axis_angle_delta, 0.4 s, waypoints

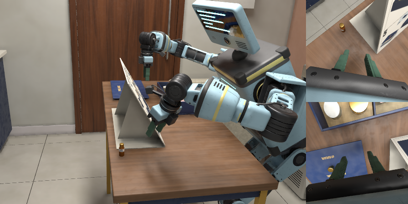R 515 -316 127, 0 0 -100, -1 100 0, 55. L 587 326 115, 27 -36 -89, -80 -61 1, 43. Base. Camera 785 1279 589, -18 -92 -35, -98 18 4

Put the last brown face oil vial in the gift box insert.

right position: 0.0 0.0 0.0
left position: 8.4 -0.4 -1.9; rotation: -0.41 -0.32 -0.86 6.1; gripper: 4.0
base: 0.0 0.0 0.0
